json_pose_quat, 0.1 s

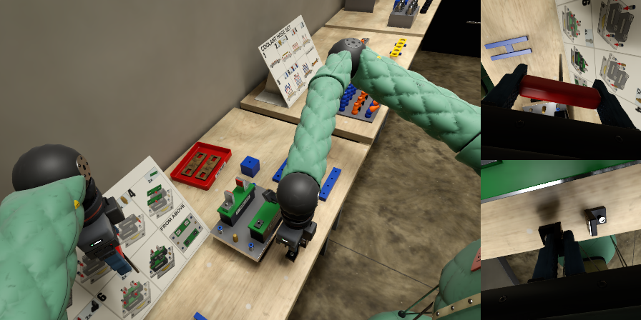R 510 74 77, 0 0 -100, -1 -100 0, 10. L 755 349 279, 0 -1 -100, 91 -42 1, 83. Base. Camera 376 408 738, 45 -56 -70, -83 -54 -11
{"right": {"position": [0.510, 0.074, 0.077], "rotation": [0.000, 1.000, -0.004, 0.001], "gripper": 0.010}, "left": {"position": [0.755, 0.349, 0.279], "rotation": [0.003, 0.843, 0.538, 0.000], "gripper": 0.083}, "base": [0.000, 0.000, 0.000]}

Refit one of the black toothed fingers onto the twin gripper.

{"right": {"position": [0.523, 0.073, 0.124], "rotation": [0.000, 1.000, -0.004, 0.000], "gripper": 0.000}, "left": {"position": [0.755, 0.349, 0.280], "rotation": [0.003, 0.843, 0.538, 0.001], "gripper": 0.060}}
